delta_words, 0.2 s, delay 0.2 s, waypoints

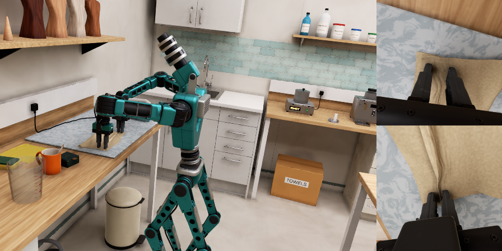R -340 661 1834, -1 100 0, -99 -1 17, 12. L -383 663 1580, 0 100 0, -99 0 17, 26. Camera 677, 3 30 95, 99 -10 0

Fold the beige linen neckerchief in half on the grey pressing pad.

R right 8 down 3 near 1 tipright 1 open 21 L right 7 down 2 near 1 tipaway 0 open 8
